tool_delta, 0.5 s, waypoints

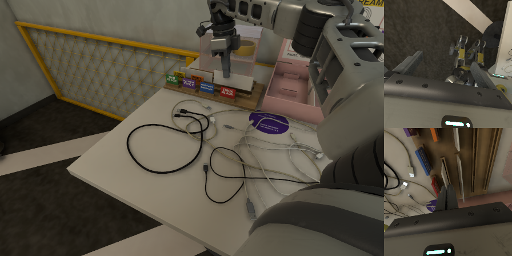R 117 275 581, 18 98 -9, 43 0 90, 2. L -377 -50 -147, 0 100 0, 77 0 64, 110. Base. Head -40 42. Camera 362, 0 67 74, 100 0 0

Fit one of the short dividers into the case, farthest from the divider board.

R404521477500501500498 L500500500 B500500500
